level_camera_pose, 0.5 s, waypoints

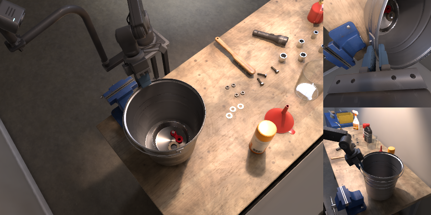R -145 803 562, 20 92 -34, 46 -40 -79, 11. Camera 1067, -9 87 49, 99 10 0
R464701390520592466546460421011

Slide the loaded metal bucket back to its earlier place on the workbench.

R485701354520592466546461420000
